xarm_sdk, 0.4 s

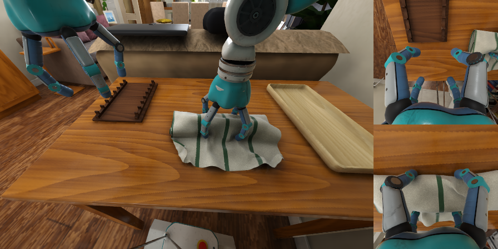R 398 -32 15, 0 0 -100, -65 -76 0, 94, tips 0 -53 123, 53 0 123, 0 54 123, -53 0 123. L 343 215 139, 9 1 -100, 78 -63 6, 79, tips 0 46 123, 46 0 123, 0 -46 123, -46 0 123. Base. Head 10 45. Camera 158 14 241, 70 12 -71, 17 -98 0
right.set_servo_cartesian([397.6, -32.0, 15.2, -179.9, -0.2, -40.4])
right.set_gripper_position(631)
right.move_thumb(0.0, -52.9, 123.2)
right.move_index(53.0, 0.0, 122.9)
right.move_middle(0.0, 54.0, 122.7)
right.move_ring(-53.5, 0.0, 123.0)
left.set_servo_cartesian([343.4, 214.8, 138.8, 176.4, -3.9, 51.2])
left.set_gripper_position(530)
left.move_thumb(0.0, 45.9, 123.2)
left.move_index(46.1, 0.0, 123.0)
left.move_middle(0.0, -46.1, 123.2)
left.move_ring(-45.7, 0.0, 123.2)
base.move(0.0, 0.0, 0.0)
head.move(10.0, 44.9)

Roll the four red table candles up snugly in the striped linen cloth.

right.set_servo_cartesian([397.7, -31.6, 17.0, -179.9, -0.3, -40.4])
right.set_gripper_position(512)
right.move_thumb(0.0, -42.2, 123.2)
right.move_index(31.8, 0.0, 121.9)
right.move_middle(0.0, 31.8, 121.7)
right.move_ring(-32.3, 0.0, 122.0)
left.set_servo_cartesian([343.5, 214.7, 138.6, 176.4, -3.9, 51.2])
left.set_gripper_position(534)
left.move_thumb(0.0, 46.5, 123.2)
left.move_index(46.0, 0.0, 123.0)
left.move_middle(0.0, -46.4, 123.2)
left.move_ring(-46.1, 0.0, 123.2)
